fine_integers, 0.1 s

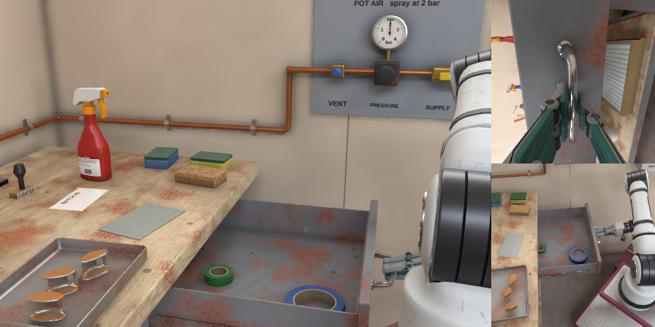R 23 -356 51, 67 -69 -25, -18 18 -97, 10. Camera 729 300 571, -47 -83 -30, -87 49 -1
2314,-35649,5105,-8223,20204,-15586,1045

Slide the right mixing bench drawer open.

1823,-35071,5082,-8227,20206,-15450,52
